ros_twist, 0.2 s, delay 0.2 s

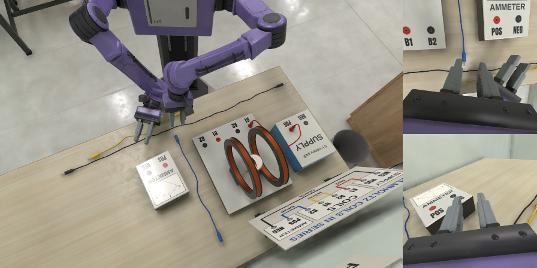R 606 -104 104, 97 -23 -12, -23 -97 0, 28. L 557 30 165, 32 -6 -94, 21 -97 14, 28. Base. Camera 966 84 1059, -37 3 -93, 1 100 4

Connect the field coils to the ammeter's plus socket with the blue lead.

right_twist: {linear: {x: 0.000, y: 0.000, z: 0.000}, angular: {x: 0.00, y: 0.00, z: 0.00}}
right_gripper: {position: 0.028}
left_twist: {linear: {x: 0.031, y: -0.001, z: -0.068}, angular: {x: 0.00, y: 0.59, z: 0.23}}
left_gripper: {position: 0.028}
cmd_vel: {linear: {x: 0.000, y: 0.000}, angular: {z: 0.00}}
